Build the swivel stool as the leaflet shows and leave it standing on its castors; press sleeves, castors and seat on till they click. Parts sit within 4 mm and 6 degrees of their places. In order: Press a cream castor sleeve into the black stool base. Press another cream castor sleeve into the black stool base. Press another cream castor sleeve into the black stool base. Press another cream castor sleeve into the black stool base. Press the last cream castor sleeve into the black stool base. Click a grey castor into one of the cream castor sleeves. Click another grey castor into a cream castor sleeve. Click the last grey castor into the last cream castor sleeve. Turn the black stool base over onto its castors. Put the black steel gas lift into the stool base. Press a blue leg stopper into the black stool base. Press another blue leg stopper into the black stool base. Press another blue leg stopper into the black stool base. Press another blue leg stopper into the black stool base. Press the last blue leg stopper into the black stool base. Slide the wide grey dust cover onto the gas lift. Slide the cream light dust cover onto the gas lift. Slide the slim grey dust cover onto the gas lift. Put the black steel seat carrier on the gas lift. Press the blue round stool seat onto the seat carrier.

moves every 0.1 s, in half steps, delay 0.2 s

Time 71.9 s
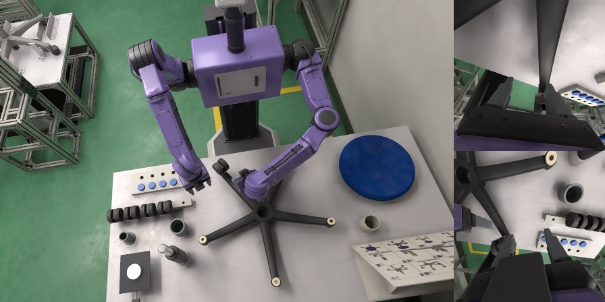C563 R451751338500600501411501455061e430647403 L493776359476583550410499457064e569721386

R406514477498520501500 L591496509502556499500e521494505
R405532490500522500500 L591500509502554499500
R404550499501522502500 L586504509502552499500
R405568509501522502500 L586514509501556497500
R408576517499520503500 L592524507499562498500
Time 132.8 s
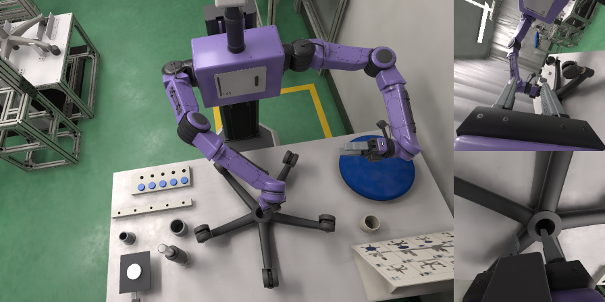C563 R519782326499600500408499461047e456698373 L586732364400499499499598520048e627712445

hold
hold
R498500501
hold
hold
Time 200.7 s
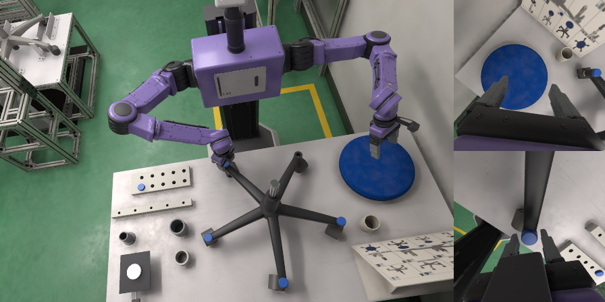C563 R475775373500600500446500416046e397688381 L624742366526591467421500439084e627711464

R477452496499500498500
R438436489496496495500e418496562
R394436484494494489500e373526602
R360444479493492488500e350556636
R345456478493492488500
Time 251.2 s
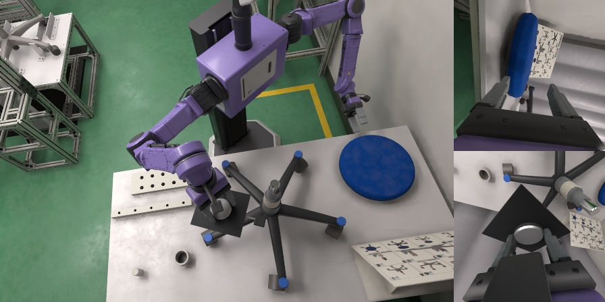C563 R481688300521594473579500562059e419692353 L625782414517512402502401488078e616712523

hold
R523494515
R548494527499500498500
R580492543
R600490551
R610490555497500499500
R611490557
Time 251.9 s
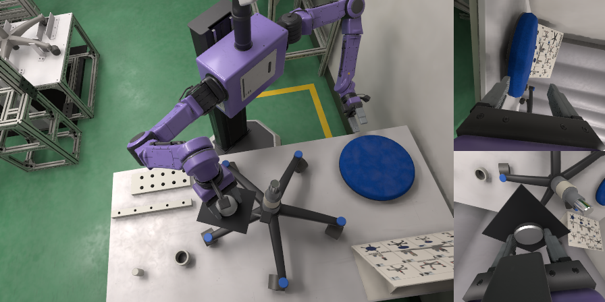C563 R487688303521594473579500561059e420690352 L625782414517512402502401488078e616712523

R603492554
R591494550
R567498537499500498500
R543502525
R522508513
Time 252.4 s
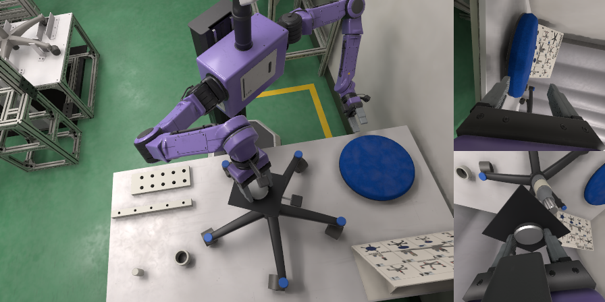C563 R508687313521594472579500561059e430682350 L625782414517512402502401488078e616712523

R508514505
R501518504
R499520503
R499518503
R499520503
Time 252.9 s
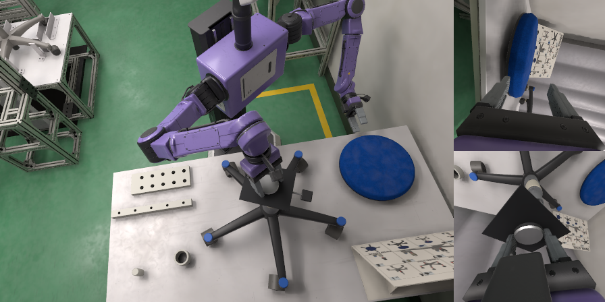C563 R514690316522593472579500561059e432681350 L625782414517512402502401488078e616712523

R498520501
R499522503
R499522503
R499522503
R499522503
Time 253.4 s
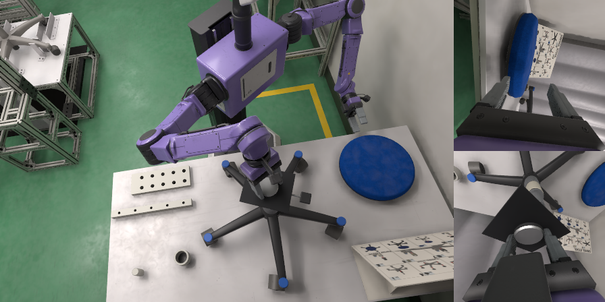C563 R514695316522593472579500561059e430683349 L625782414517512402502401488078e616712523

R499522503
R499520503
R501518502
R501512502
hold
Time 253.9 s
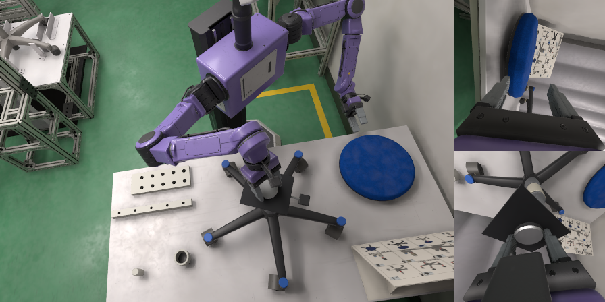C563 R514701317522593472579500561059e429686349 L625782414517512402502401488078e616712523

hold
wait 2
R493490498
R485480495
R472462487
R459446481500500500500
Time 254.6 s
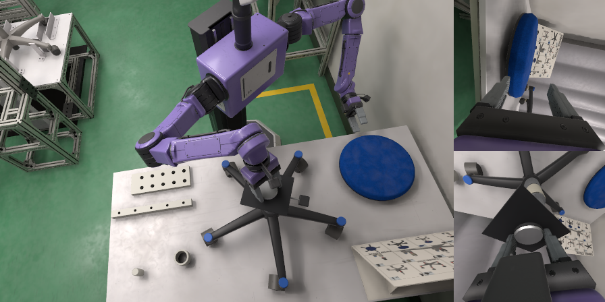C563 R514702317522593472579500561059e428687349 L625782414517512402502401488078e616712523

R445438471
R432440465503500501500
R421452459
R415466455
R413478453
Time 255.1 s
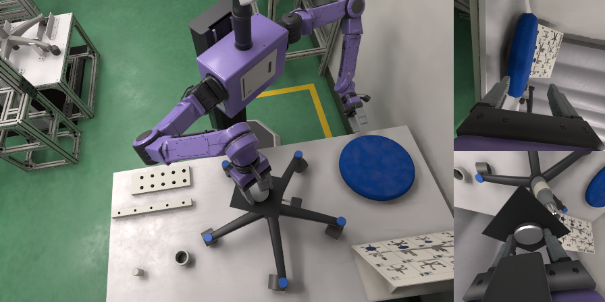C563 R506693312522594473579500562059e426686351 L625782414517512402502401488078e616712523

R418484456
R431488464
R448490474
R469492486
hold
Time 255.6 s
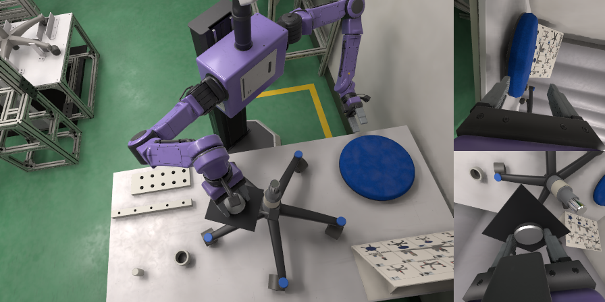C563 R489689303521594474579500562059e421689352 L625782414517512402502401488078e616712523

hold
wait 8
R500494504
hold
hold
hold
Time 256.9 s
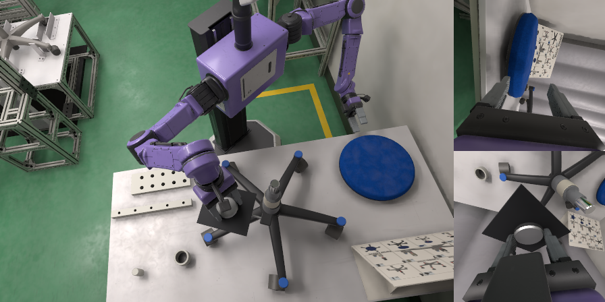C563 R485688301521594473579500561059e420689353 L625782414517512402502401488078e616712523

hold
R520494514499510498500e509498495
R542494527497520499500 Le496504508
R570492545497532499500
R587492556498540501500
R596490563500544500500
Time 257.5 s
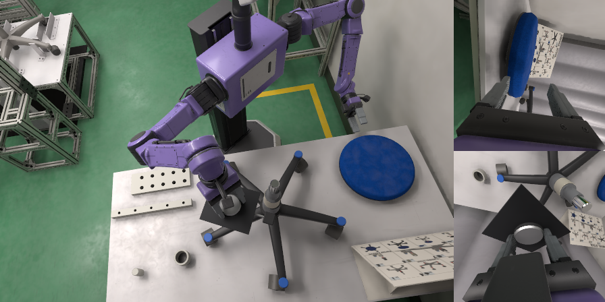C563 R488688303520594472583500556059e421689352 L625782413517512402502401488078e616712523

R596492565500546500500
R596490563499546498500
R591490562497544499500
R580492556497538499500
R566494546497532499500e555454510
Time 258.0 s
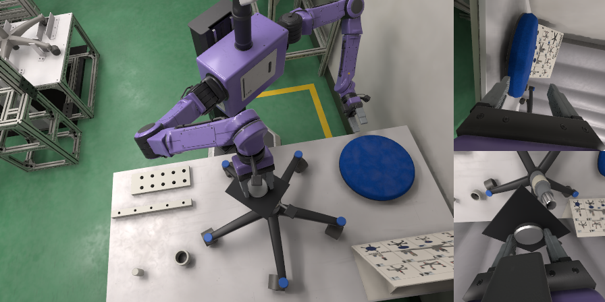C563 R508687315509594467596500527059e430678352 L625782414517512402502401488078e615713524

R543500531499522498500
R523506517
R509514507
R501516504
R501518502
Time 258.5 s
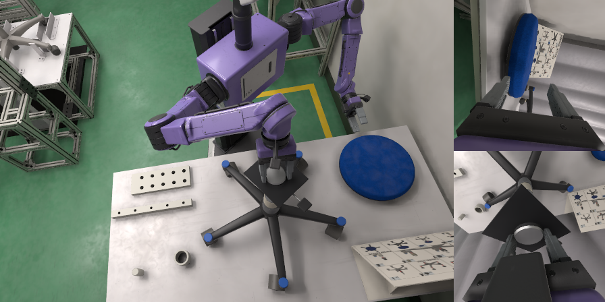C563 R519688322503594465600500509059e440669353 L626782414517512402502401488078e615713524

R501518502
R501518502
R499518503
R499520503
R499522503500502500500
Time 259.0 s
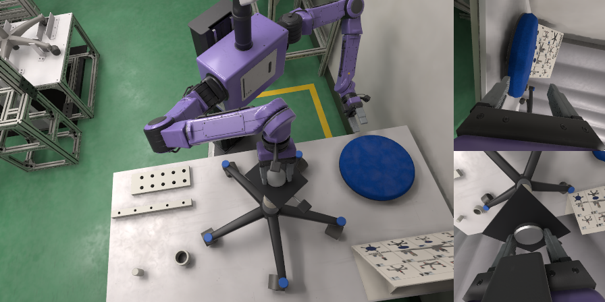C563 R519693322504593465600500509059e440671352 L626782414517512402502401488078e615713524

R499522503
R499520503
R499520503500500500500
R499520503
R499520503
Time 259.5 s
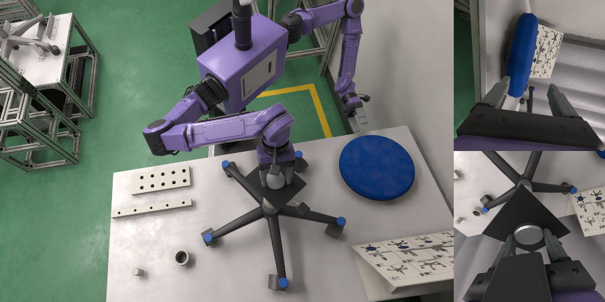C563 R519698322503593464600500508059e438673351 L625782414517512402502401488078e615713524

R499518503
R500512504
hold
hold
hold
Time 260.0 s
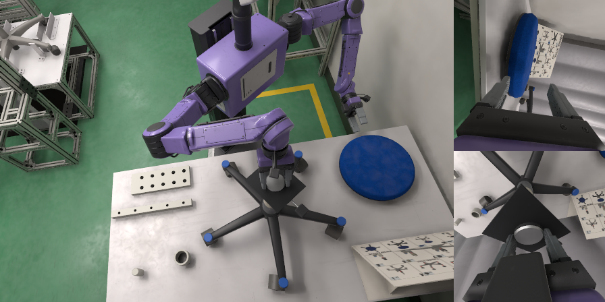C563 R519702322503593464600500508059e438675351 L625782414517512402502401488078e615713524

hold
R499498503 L510516492500498500500
R499498503500500500519 L518532480500496500500
L524540466500494500500
R501494502 L523536458
R500476500 L518524451
R499450498499496498512 L515512448
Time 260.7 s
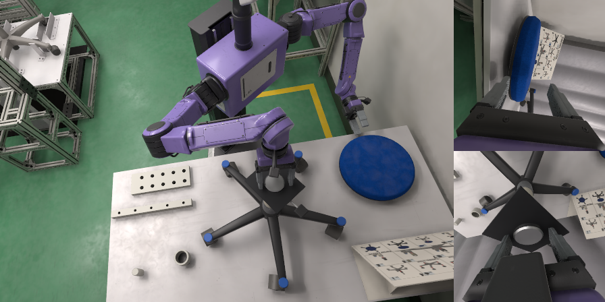C563 R519702322503593464600500508078e437675351 L628786411518512402502401488078e617714518

R498424501494480496500 L511506449
R498410501486462490500e486504503 L509502456
R498410501480444486500 L504500471
R497416499477436485500
R496422500477432483500 L500498494
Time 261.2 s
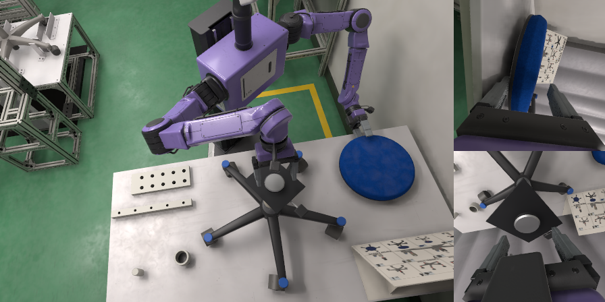C563 R519692323508592462598498517090e437673352 L631789401519512403503401489078e620716506

R497424503475430484500 L501498497500500500460
R497426503474430482500 L499498498500500500460
R498426505474430482500 L499498498500500500460
R497428503477432483500 L499498498500500500490
R496432506477438485500 L499498498500500500490
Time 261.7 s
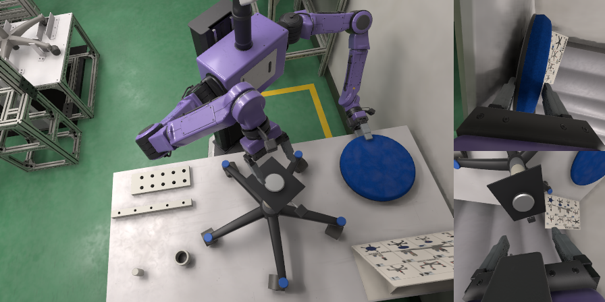C563 R519673323541581459576495565090e429681351 L631789399519512403503401488050e620716504

R496444506483448487500 L500498500500500500490
R498460505486462490500
R499476503492478495500
hold
hold
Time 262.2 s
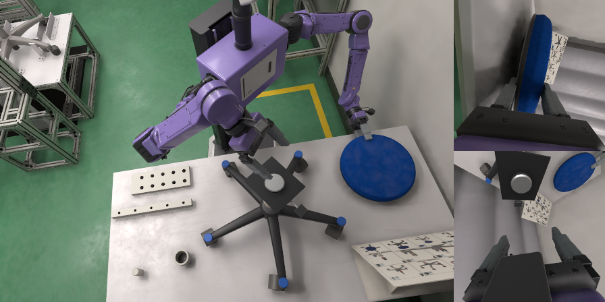C563 R518662324561572468547499588090e427683351 L631789399520512403503401488050e620716504

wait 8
R497500499
hold
hold
L495498521
R498500501 L491498544
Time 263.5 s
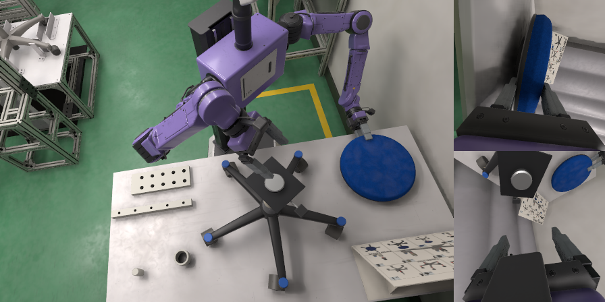C563 R518661324564571469543500590090e427683351 L631789399520512403503401488050e620716504

L486498571
L483498587
L481498594
L480498597
L480500597
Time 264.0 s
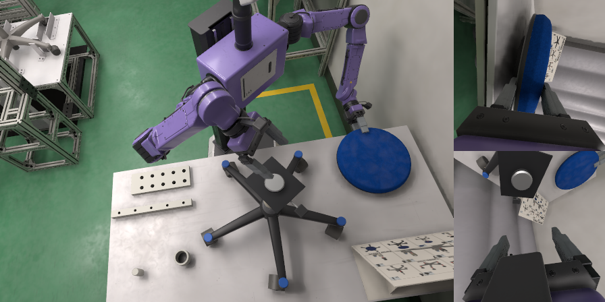C563 R518661324564571469543500590090e427684351 L629789410519511402502401489050e619716512

L483500592
L486500578
L489500557
L493500534
hold
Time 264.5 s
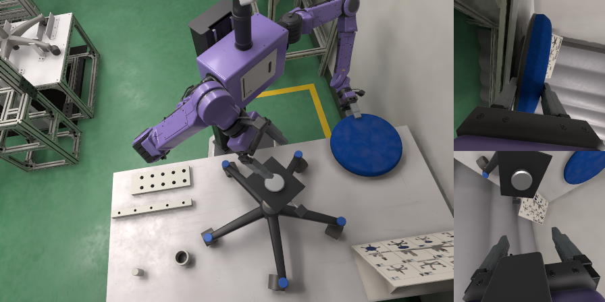C563 R518661324564571469543500590090e427684351 L625789428519511402502401489050e612715530

hold
L499502503502500499540
L499502503502500499540
L501500502502500499526
hold
